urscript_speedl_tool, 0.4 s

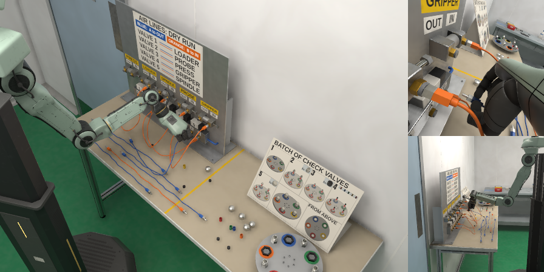R -90 1349 1371, 23 96 15, 68 -5 -73, 0, tips 22 42 129, 24 67 131, 8 54 75, -13 52 67. Base. Camera 1464, 0 70 71, 100 0 0

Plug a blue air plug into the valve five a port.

speedl(in_tool([0.013, -0.075, 0.110, 0.05, 0.00, -0.20]), a=5)
rq_move(255)
set_thumb([0.000, 0.000, 0.000])
set_index([0.000, 0.000, 0.000])
set_middle([0.000, 0.000, 0.000])
set_ring([0.000, 0.000, 0.000])
set_base([0.000, 0.000, 0.000])
